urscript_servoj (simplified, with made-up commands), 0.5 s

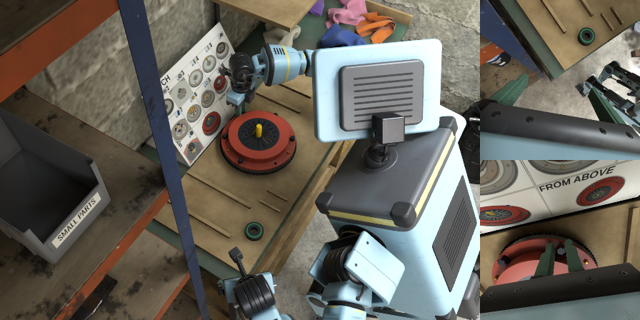R joints 130 18 -89 62 -86 95 -136, 644 -133 72, 0 0 -100, 1 -100 0, 21. L joints 149 115 -79 138 119 -93 -15, 289 398 154, 33 -35 -88, -72 -70 0, 110. Torso joints 301. Base. Camera 89 724 1237, 31 -48 -82, -84 -55 0
right: servoj([2.2661, 0.3146, -1.5535, 1.0886, -1.5018, 1.6605, -2.3774])
right: rq_move(207)
left: servoj([2.6045, 2.0026, -1.3738, 2.4112, 2.0739, -1.6242, -0.2702])
left: rq_move(0)
set_torso([0.301])
set_base([0.000, 0.000, 0.0000])

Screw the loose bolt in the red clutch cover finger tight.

right: servoj([2.2661, 0.3133, -1.5535, 1.0882, -1.5018, 1.6604, -2.3783])
right: rq_move(255)
